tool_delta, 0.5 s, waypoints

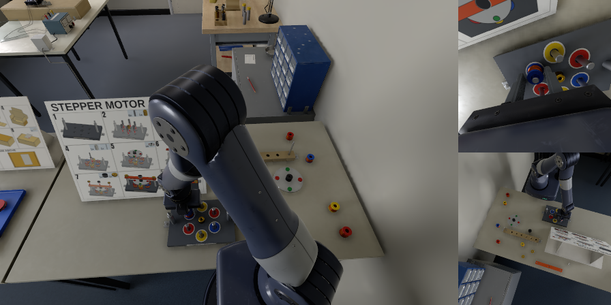R -144 711 277, 1 100 -1, 100 -1 6, 39. Base. Head -3 53. Camera 758, 0 80 60, 100 0 0

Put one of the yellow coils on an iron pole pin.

R522534432500500500500 B500500500 E500500
